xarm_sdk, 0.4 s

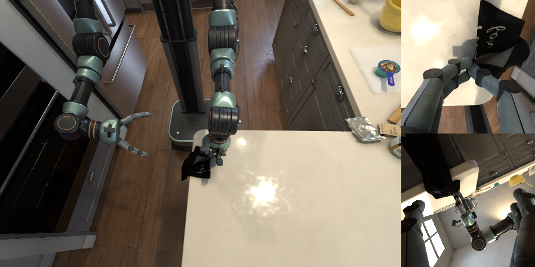R 565 -33 1020, -15 88 -46, -92 4 38, 126, tips 0 -75 146, 12 74 147, -12 74 147. L 611 217 957, 0 -14 -99, 7 -99 14, 0, tips 0 9 145, 12 -2 148, -12 -4 146. Camera 859 242 1586, -47 -11 -88, -6 99 -9
right.set_servo_cartesian([564.8, -32.5, 1020.0, 140.2, 53.6, -126.2])
right.set_gripper_position(850)
right.move_thumb(0.0, -74.9, 145.6)
right.move_index(11.5, 73.6, 146.7)
right.move_middle(-11.5, 73.6, 146.7)
left.set_servo_cartesian([610.6, 216.9, 956.5, 172.0, 0.6, 4.2])
left.set_gripper_position(0)
left.move_thumb(0.0, 8.7, 145.5)
left.move_index(11.5, -2.1, 147.5)
left.move_middle(-11.5, -3.5, 146.0)

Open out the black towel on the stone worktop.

right.set_servo_cartesian([545.8, 35.2, 1009.9, 128.3, 50.4, -134.5])
left.set_servo_cartesian([604.7, 221.6, 955.0, 172.0, 0.7, 5.7])
left.move_thumb(0.0, 1.9, 142.5)
left.move_index(11.5, 4.9, 144.6)
left.move_middle(-11.5, 0.3, 145.1)
